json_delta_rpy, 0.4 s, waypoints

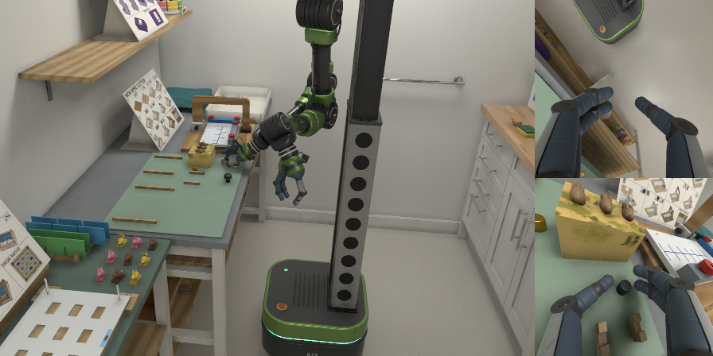R 435 -62 30, 80 -41 -44, -19 -87 46, 27, tips 0 -22 145, 12 21 147, -12 21 146. L 130 485 161, 0 -7 -100, -79 61 -4, 30, tips 0 24 145, 12 -23 147, -12 -23 147. Base. Camera 81 1879 949, 8 -89 -46, -99 -10 3

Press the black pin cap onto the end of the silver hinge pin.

{"right": {"position": {"x": -3.7, "y": -0.5, "z": -5.8}, "rotation": {"roll": 7.1, "pitch": 1.1, "yaw": -1.2}, "grip": 0.26, "thumb": {"thumb_x": 0.0, "thumb_y": -4.7, "thumb_z": 2.4}, "index": {"index_x": 0.0, "index_y": -4.0, "index_z": 0.0}, "middle": {"middle_x": 0.0, "middle_y": -4.0, "middle_z": 0.0}}, "left": {"position": {"x": 0.5, "y": 0.2, "z": -0.1}, "rotation": {"roll": 0.0, "pitch": 0.1, "yaw": 0.0}, "thumb": {"thumb_x": 0.0, "thumb_y": 0.9, "thumb_z": -0.1}, "index": {"index_x": 0.0, "index_y": -0.1, "index_z": -0.1}, "middle": {"middle_x": 0.0, "middle_y": 0.2, "middle_z": 0.0}}}
